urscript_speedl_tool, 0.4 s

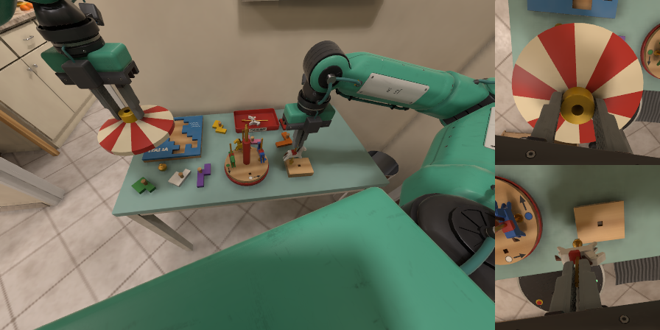R 149 354 343, 0 100 0, 99 0 13, 5. L -259 220 304, 0 100 0, 100 0 3, 34. Camera 517, 0 80 59, 100 0 0

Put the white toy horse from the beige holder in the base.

speedl(in_tool([-0.024, -0.097, 0.001, -0.01, 0.00, -0.07]), a=5) # right
rq_move(255) # right
speedl(in_tool([0.000, -0.001, 0.000, 0.00, 0.00, 0.00]), a=5) # left
rq_move(198) # left
